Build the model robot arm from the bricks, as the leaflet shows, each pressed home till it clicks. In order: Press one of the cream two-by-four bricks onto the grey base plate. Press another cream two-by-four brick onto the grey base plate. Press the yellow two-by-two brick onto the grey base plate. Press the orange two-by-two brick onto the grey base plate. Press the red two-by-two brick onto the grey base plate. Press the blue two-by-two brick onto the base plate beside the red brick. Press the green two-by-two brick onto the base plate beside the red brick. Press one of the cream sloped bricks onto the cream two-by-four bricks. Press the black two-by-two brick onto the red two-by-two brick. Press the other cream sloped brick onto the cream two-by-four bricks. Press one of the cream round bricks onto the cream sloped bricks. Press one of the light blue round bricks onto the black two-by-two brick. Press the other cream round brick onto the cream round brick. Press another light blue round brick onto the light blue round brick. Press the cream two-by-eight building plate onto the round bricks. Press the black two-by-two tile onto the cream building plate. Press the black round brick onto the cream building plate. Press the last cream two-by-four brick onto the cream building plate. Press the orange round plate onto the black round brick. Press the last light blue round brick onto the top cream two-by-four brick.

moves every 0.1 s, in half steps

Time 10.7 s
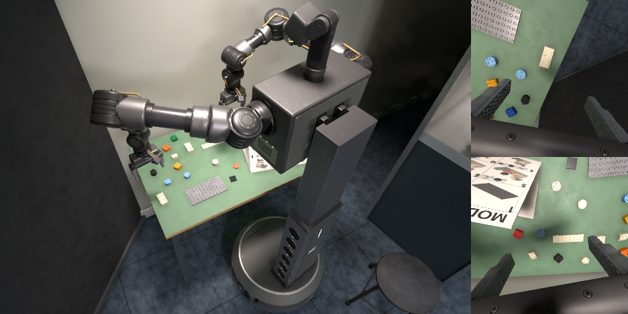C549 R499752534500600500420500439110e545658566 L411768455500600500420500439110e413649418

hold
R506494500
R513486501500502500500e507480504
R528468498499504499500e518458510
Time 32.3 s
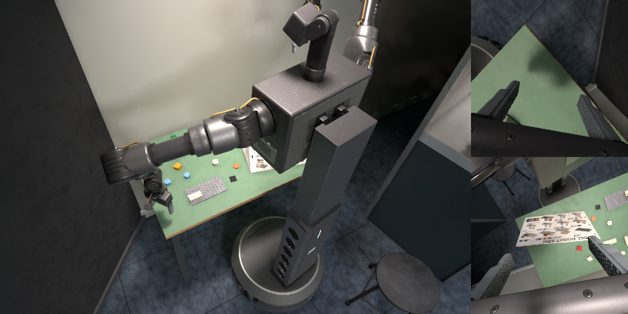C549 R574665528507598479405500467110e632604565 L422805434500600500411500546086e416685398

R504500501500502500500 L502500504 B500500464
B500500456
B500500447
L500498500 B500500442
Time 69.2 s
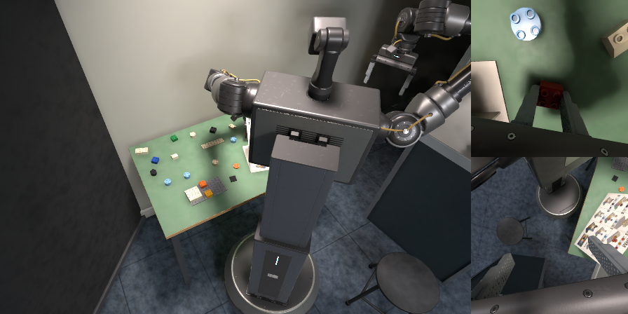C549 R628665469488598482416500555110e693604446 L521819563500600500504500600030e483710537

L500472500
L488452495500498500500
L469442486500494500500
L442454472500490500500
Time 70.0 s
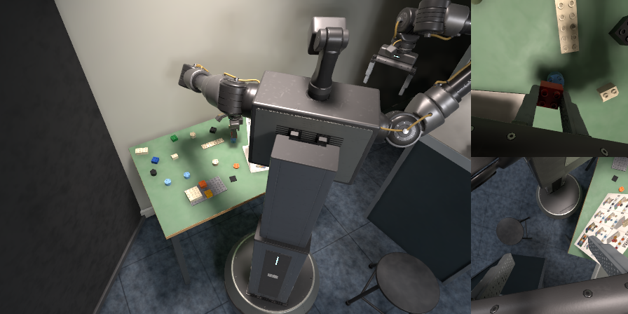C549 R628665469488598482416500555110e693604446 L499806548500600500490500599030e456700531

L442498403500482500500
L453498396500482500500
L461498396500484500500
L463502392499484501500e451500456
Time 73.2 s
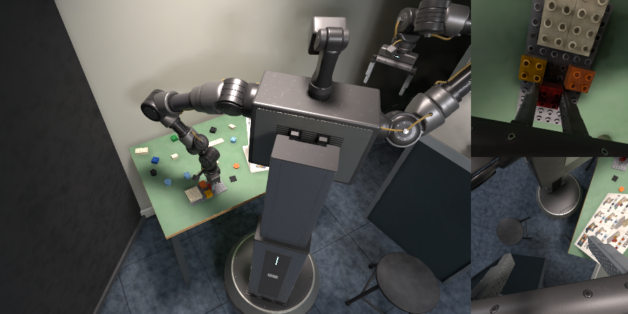C549 R628665469488598482416500555110e693604446 L474817472499600500451500587030e424707492

L497500500
L500500503
L503502505
hold
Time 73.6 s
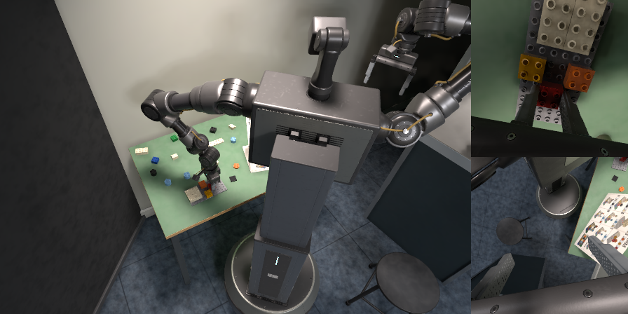C549 R628665469488598482416500555110e693604446 L474817472499600500450500587030e424706492

L497500503
L497500500
L500502497
L500508497
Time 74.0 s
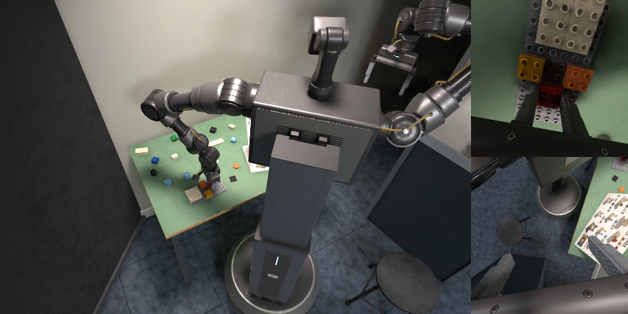C549 R628665469488598482416500555110e693604446 L474817472499600500450500587030e424706492

L499514499
L499516499
L499518499
hold
hold
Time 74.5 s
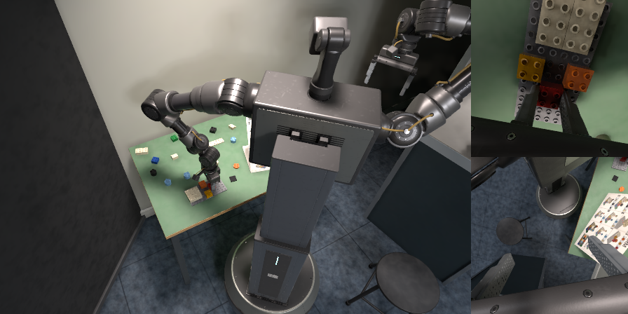C549 R629665468488598482416500555110e693604446 L474817472499600500450499587030e424706492

L500508500
L501498501
L501496499
hold
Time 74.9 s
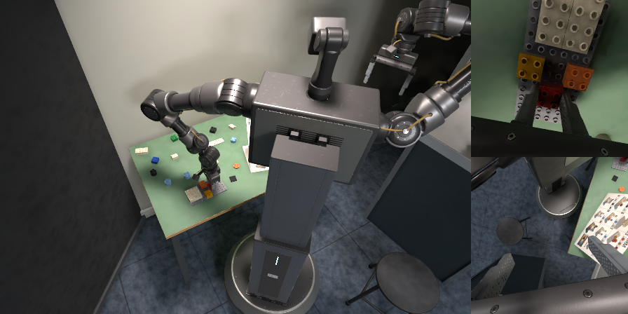C549 R628665469488598482416500555110e693604446 L474817473499600500450500587030e424706492

L500500497
hold
L499502499
L497502497
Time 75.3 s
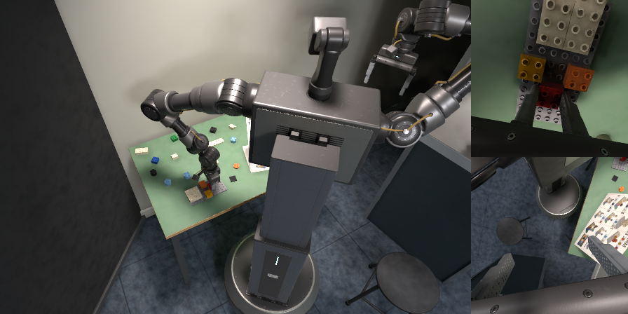C549 R628665469488598482416500555110e693604446 L474817472499600500451500587030e424706492

L500502497
hold
L501500501
L500500506
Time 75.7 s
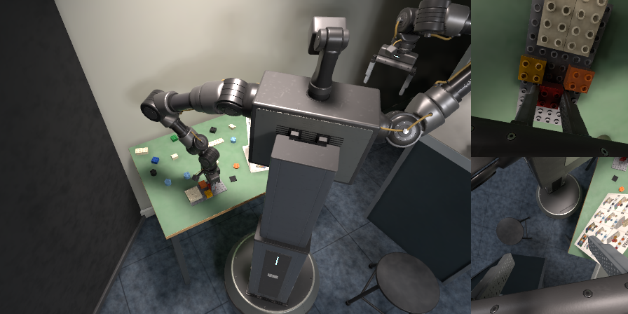C549 R628665469488598482416500555110e693604446 L474817472499600500451500587030e424706492

L500500506
L501500501
L501502499
L500502497
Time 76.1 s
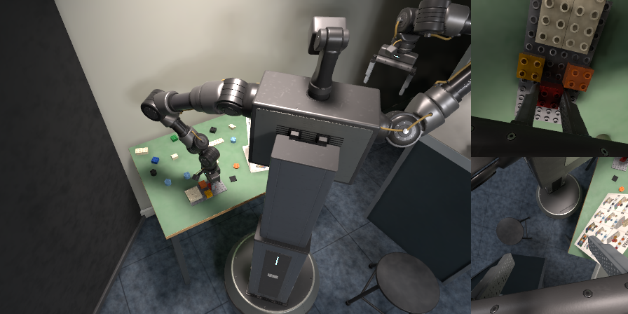C549 R628665469488598482416500555110e693604446 L474817473499600500450500587030e424706492

L497508497
L497516497
L499518499
L499520499
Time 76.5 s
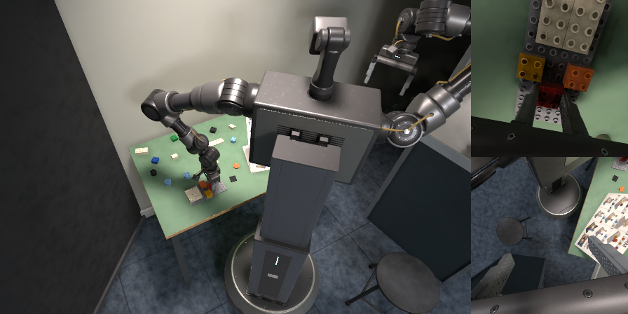C549 R629665468488598482416500555110e693604446 L474817473499600500450499587030e424706492

hold
hold
hold
hold
L500510500e506506508
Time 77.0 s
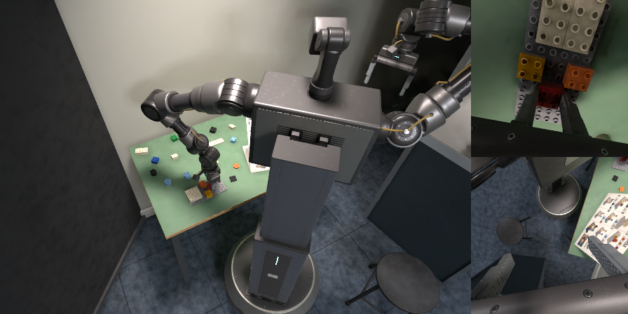C549 R629666468488598482416500555110e693604446 L474817473499600500450499587030e424706492

L500502500
L499500499
hold
L499500499
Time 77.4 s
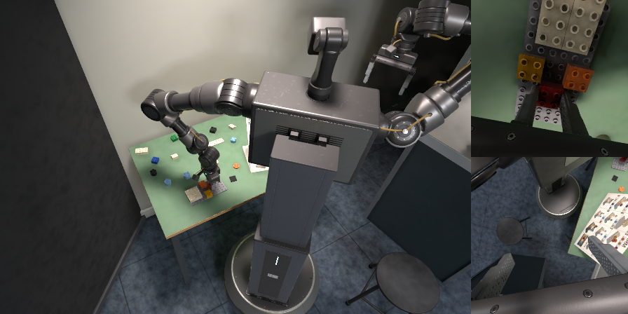C549 R628665469488598482416500555110e693604446 L474817472500600500450500587030e424706493

L499502499
L500502497
L501502496
L503500500
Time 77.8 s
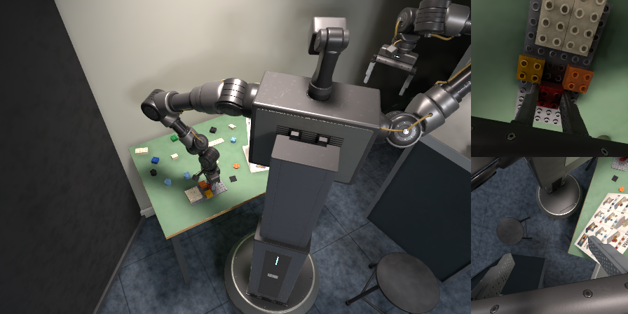C549 R628665469488598482416500555110e693604446 L474817472499600500451500587030e424707493

L503500503
L500500506
L497500503
L496500499
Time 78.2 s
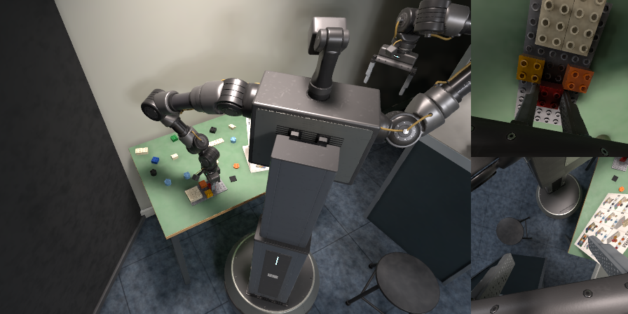C549 R628665469488598482416500555110e693604446 L474817473500600500450500587030e424706493

L496500496
L500502497
L503502500
L503508500
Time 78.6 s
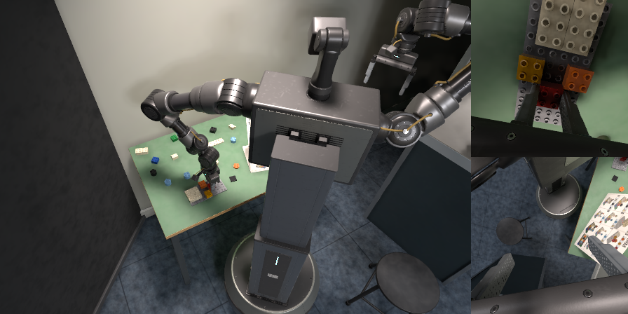C549 R628665469488598482416500555110e693604446 L473817472499600500451500587030e424706493

L503514500
L503516500
L503514500500502497500
hold
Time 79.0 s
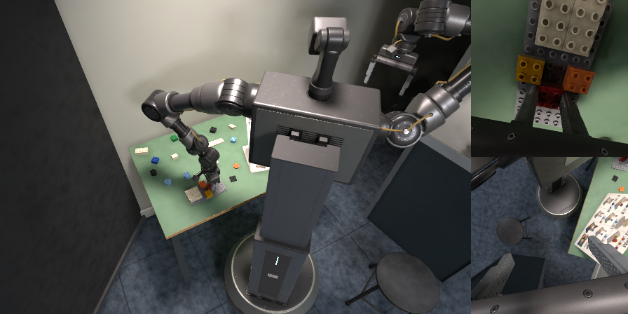C549 R628665468488598482416500555110e693604446 L474818472499600500451499587030e424707492

hold
hold
L501506501
L501500501499500499517
hold
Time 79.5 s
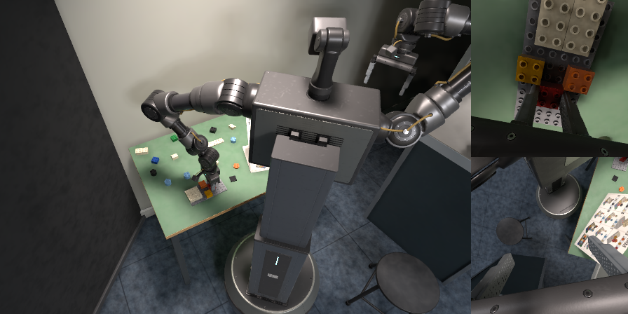C549 R628665469488598482416500555110e693604446 L474818472500600500451500587030e424707492

hold
hold
L501498499
hold
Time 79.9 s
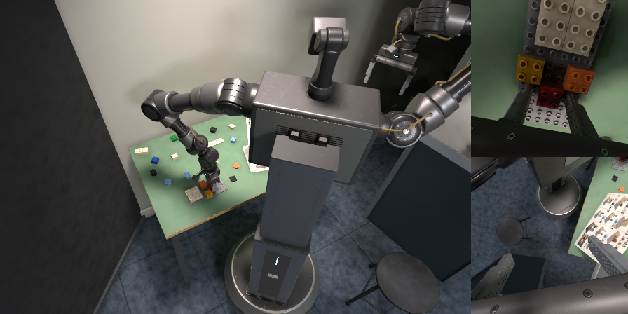C549 R628665469488598482416500555110e693604446 L474818472500600500451500587047e424707492

hold
hold
L500490500
L497476500
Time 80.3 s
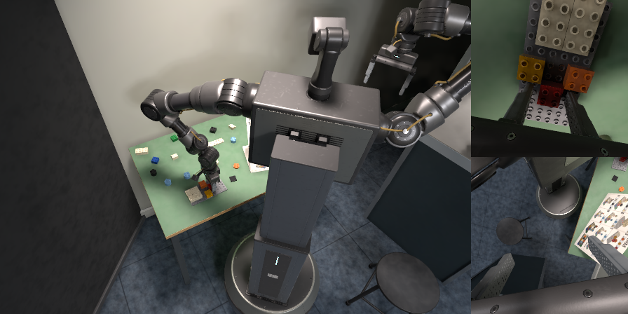C549 R628665469488598482416500555110e693604446 L474816472500600500451500587047e424706492

L490458505500502500500
L478450513500506500507
L455462527500514500500
L430480539500520500500
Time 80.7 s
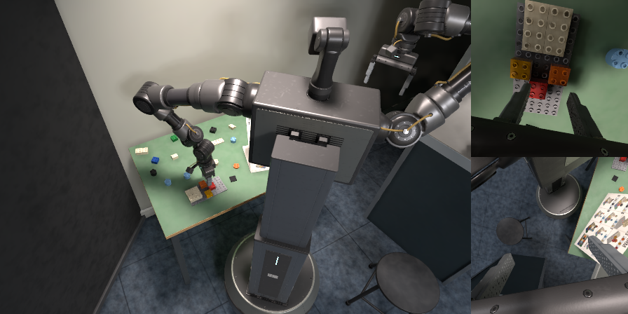C549 R628665469488598482416500555110e693604446 L467808476500600500457500590054e418696491

L415494547500524500500
L409498550500526500500
L407500553500526500500
L407498553500526500500
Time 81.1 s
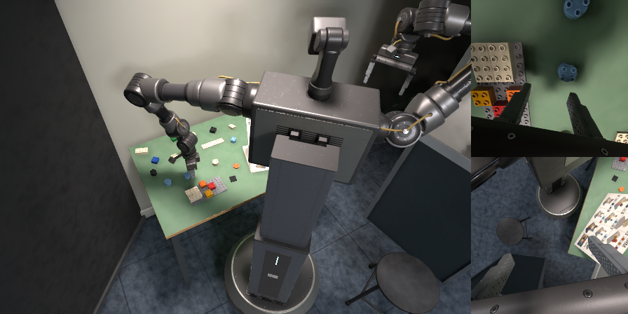C549 R628665469488598482416500555110e693604446 L447807487500600500475500597054e414684487

L408498552500526500500
L411498552501524501500
L410498553501524501500
L407496556500526500500
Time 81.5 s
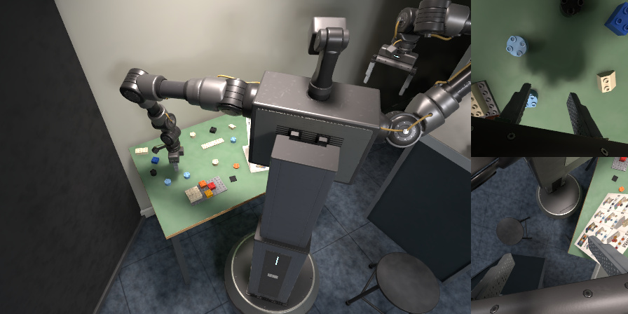C549 R628665469488598482416500555110e693604446 L428807498500600500494500600054e412678485

L408496555500526500500
L411496555500526500500
L411496552501524501500
L412498548501524501500
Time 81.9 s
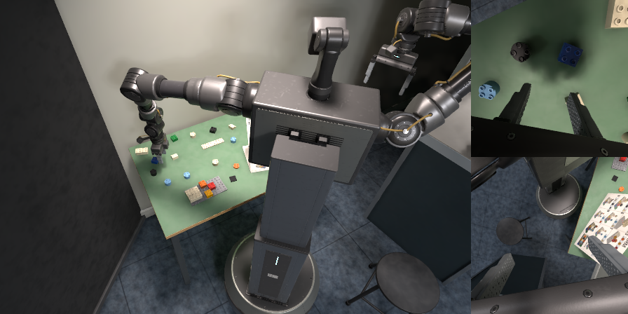C549 R628665469488598482416500555110e693604446 L411806508500600500510500599054e412678486

L423504541500522500500
L442512532500518500500
L467518519e512524519
L488520508500504503500
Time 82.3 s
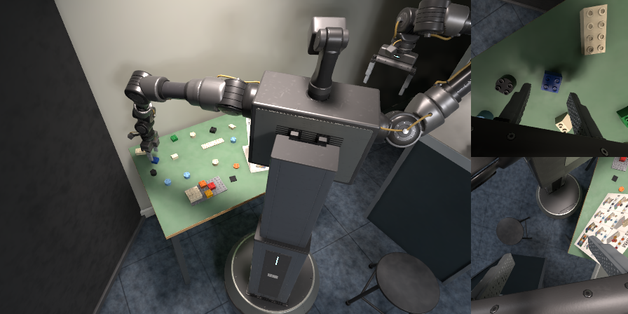C549 R628665469488598482416500555110e693604446 L398809515501600500523500597054e414683489

L499512504
hold
hold
hold
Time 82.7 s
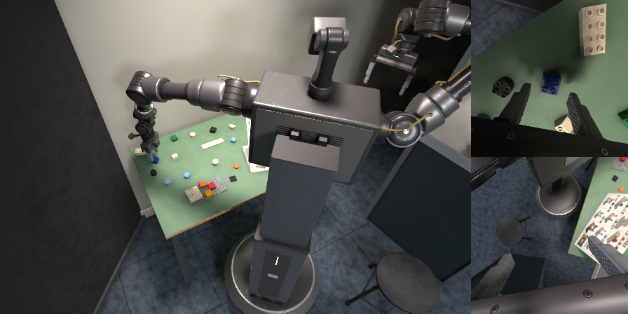C549 R628665469488598482416500555110e693604446 L398810515500600500524500597054e415684490

L500510500
L499520499
L499534499
L497540500500498500500
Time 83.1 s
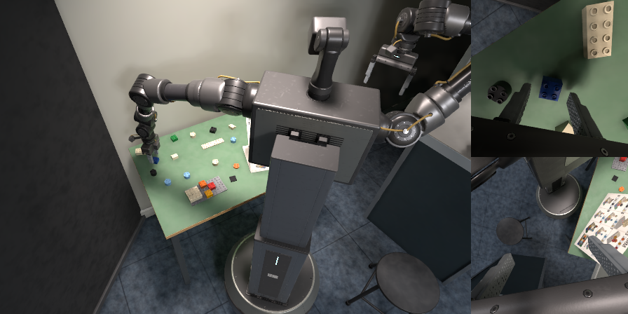C549 R628665469488598482416500555110e693604446 L397815515500600500523500597054e416688492

L500534500
L500522500
L500510500
hold
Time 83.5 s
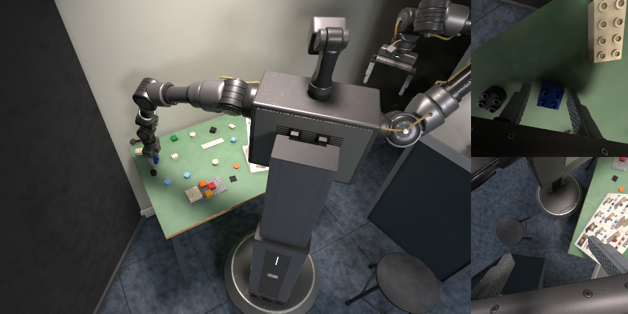C549 R628665469488598482416500555110e693604446 L397820515500600500523500597054e418693493

hold
L501500499500500500460
L500500500500500500460
L500500500500500500460
L500500500500500500460
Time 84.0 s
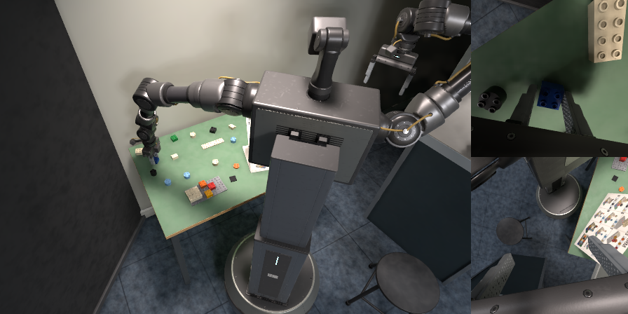C549 R628665469488598482416500555110e693604446 L397820515500600500523500597031e418693493

L500500500500500500469
hold
hold
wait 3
L501488499
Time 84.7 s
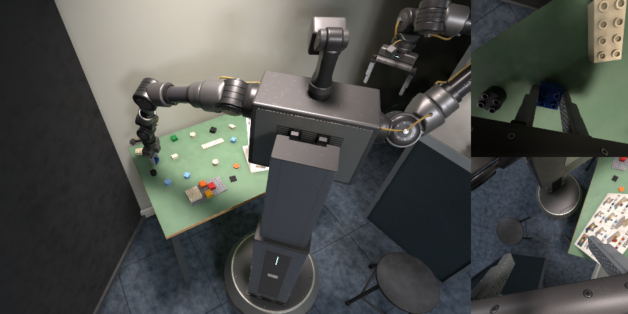C549 R628665469488598482416500555110e693604446 L397819515500600500523500597030e418693493

L503472497
L512452495500498500500
L526444489500494500500
L554456476500486500500
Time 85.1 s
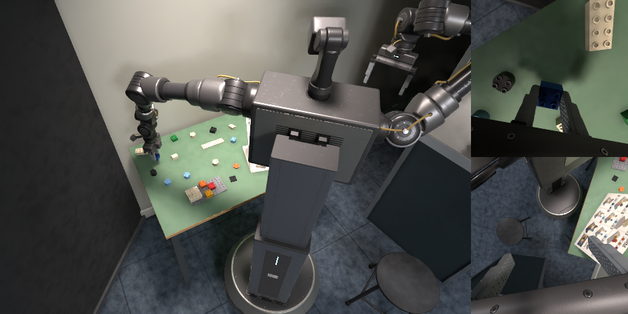C549 R628665469488598482416500555110e693604446 L401810513499600500520500598030e414684490

L581476463500480500500
L598490456499478499500
L599494452499478499500
L601498450500476497500
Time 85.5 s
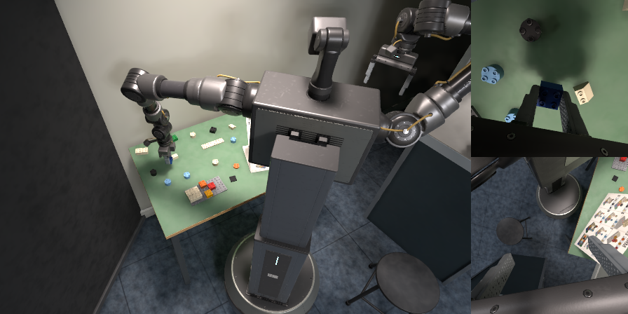C549 R628665469488598482416500555110e693604446 L421807504499600500503500600030e412678486

L601500450501476499500
L602502449500476500500
L600502448500478500500
L600500448499478499500
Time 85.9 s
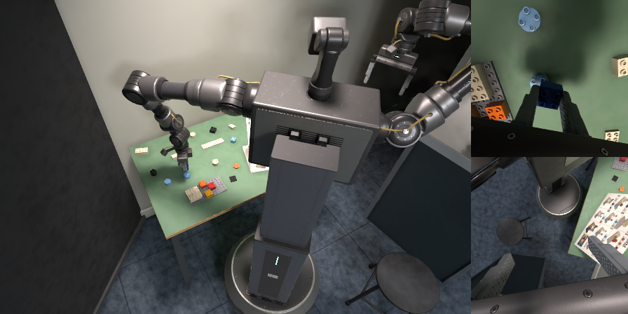C549 R628665469488598482416500555110e693604446 L443808493500600500486500599030e413681487

L601498450499476499500e515534522
L599496452500476500500
L598496453500478500500
L599498446500476500500
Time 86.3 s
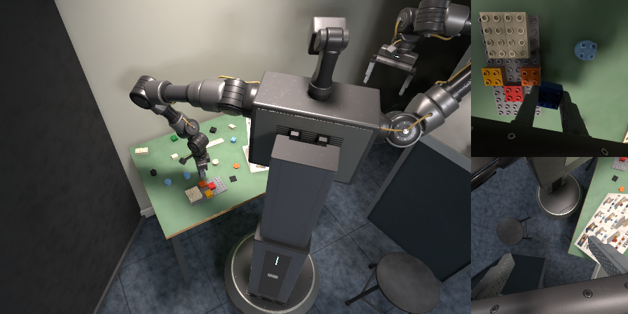C549 R628665469488598482416500555110e693604446 L464807483500600500469500595030e417690491

L595498448500476500500
L594502452499478499500
L590508459499480499500
L570526469500484500500
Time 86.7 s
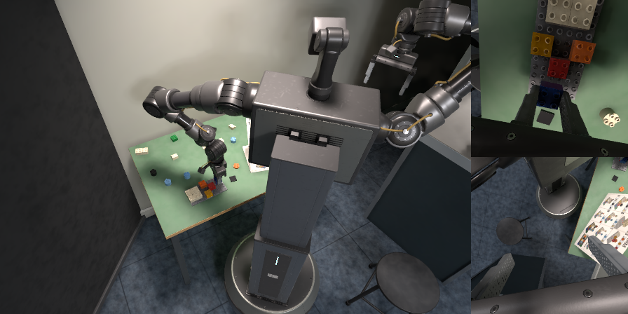C549 R628665469488598482416500555110e693604446 L484808473500600500454500589030e425705496

L546540479500488500500e545560513
L522538487
L507528495
L499514499500500500500
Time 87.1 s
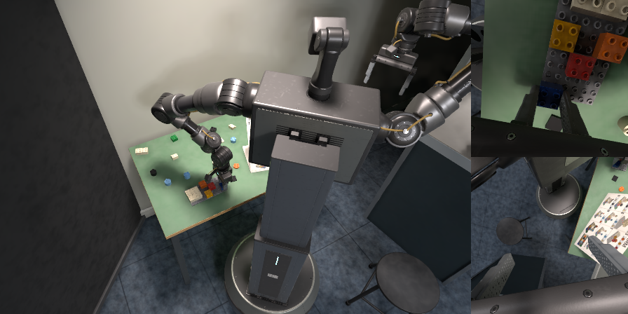C549 R628665469488598482416500555110e693604446 L488815471500600500450500587030e431715497

hold
L500500500
hold
hold
